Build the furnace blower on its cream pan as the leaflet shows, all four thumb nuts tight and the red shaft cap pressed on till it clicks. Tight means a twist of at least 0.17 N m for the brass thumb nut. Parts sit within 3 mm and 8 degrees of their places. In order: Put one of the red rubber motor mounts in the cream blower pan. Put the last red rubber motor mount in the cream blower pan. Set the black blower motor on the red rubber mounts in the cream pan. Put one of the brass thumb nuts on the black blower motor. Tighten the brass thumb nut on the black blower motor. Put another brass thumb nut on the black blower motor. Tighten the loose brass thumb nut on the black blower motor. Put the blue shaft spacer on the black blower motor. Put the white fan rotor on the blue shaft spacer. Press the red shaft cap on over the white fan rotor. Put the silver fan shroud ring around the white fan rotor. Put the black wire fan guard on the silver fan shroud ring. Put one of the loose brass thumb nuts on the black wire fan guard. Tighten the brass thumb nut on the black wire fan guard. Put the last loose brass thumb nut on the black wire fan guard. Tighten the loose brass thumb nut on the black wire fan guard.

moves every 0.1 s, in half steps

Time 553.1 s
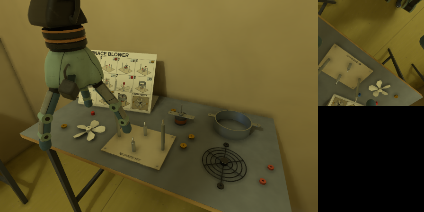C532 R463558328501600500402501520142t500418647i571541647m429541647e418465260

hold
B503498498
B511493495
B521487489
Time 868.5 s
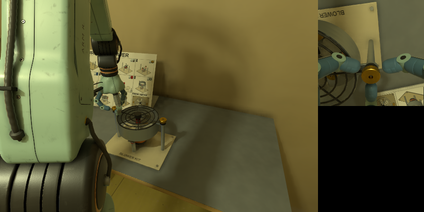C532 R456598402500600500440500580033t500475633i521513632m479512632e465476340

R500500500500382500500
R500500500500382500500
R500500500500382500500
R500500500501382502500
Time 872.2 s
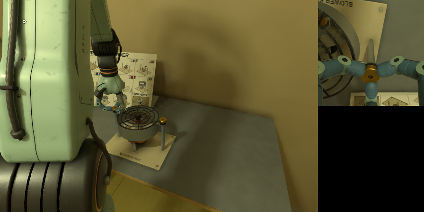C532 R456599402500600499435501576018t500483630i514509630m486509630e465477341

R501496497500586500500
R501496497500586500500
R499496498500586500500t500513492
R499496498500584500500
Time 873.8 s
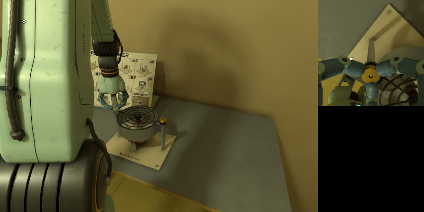C532 R457599402499600500595501468018t500483630i515507630m487510630e465476340

R497496499499586498500
R499496498499586498500i480492484m516485484
R499496498499582498500
R497496499500558500500i479496484m515482483
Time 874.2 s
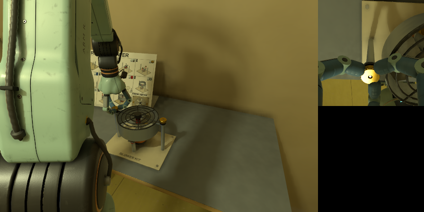C532 R457599402500600500558500419018t500482630i516504630m489513630e465476340

R497496499500534500500
R500500500500498500500t500512493i478497485m512480484
hold
Ri479497486m512479484
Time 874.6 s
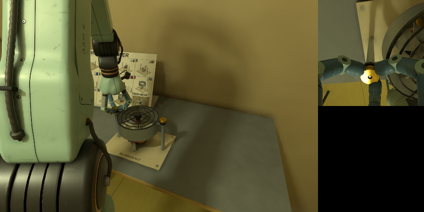C532 R457599402499600501551501414017t500482631i515505629m490513629e466476340

hold
hold
R497500499499514498500t500513492i480497486m511478483
R497500499499528498500
R498500501500522500500
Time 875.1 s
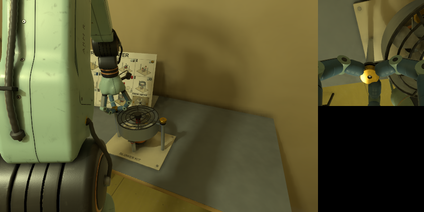C532 R457599402500600501543501410017t500482631i514507629m489512629e465476340

hold
hold
R500500500500500500500m511477483
hold
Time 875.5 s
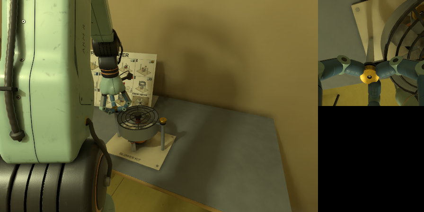C532 R457599402499600501540502408017t500481631i513508629m489512629e466476340

hold
hold
Rt500513492i485496489m513482484
R496500502t500506497i493498496m506493495
R496500502497500499500t500499500i501500500m500500501
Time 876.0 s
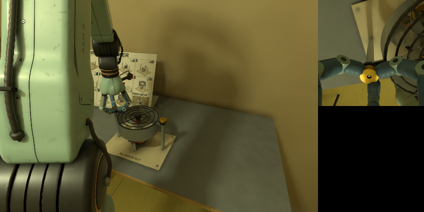C532 R457599402499600502540502408018t500481631i514508629m489512629e466476340

Rt500497500i502501500m497501500
R498500501t500495500i503502500m495501500
Rt500493502i505504501m492501501
Rt500496501i506505502m491501502
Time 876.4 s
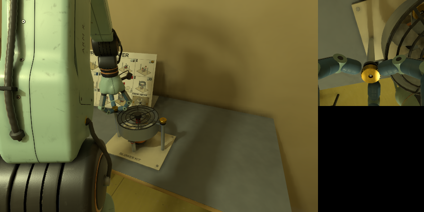C532 R456599402500600501540501408027t500476632i518510630m484514630e465476340

Rm493500502
Ri503502501
Ri501500501
R500496500t500496501i504502501m496502501
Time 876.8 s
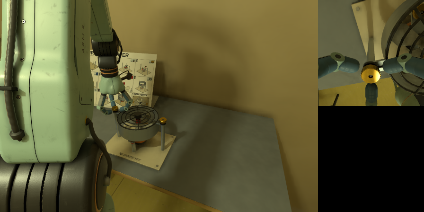C532 R456599402500600500540501408036t500474632i522513632m478514632e465476340

R500478500
R500454500t500496500
R500428500i502501500
R501410502m499500500
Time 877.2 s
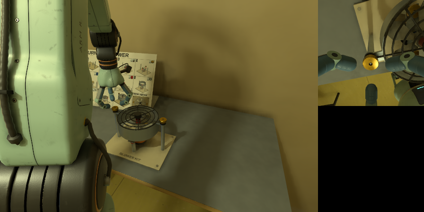C532 R456589402500600501540501408044t500470632i526515633m475515633e466473334

R500406500
R498410501
R499424503
R501446502
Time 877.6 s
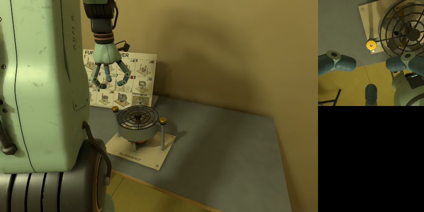C532 R456570402500600501540501408045t500469632i526515633m474515633e467469325

R500472500
hold
R500500500
R500500500499500498500
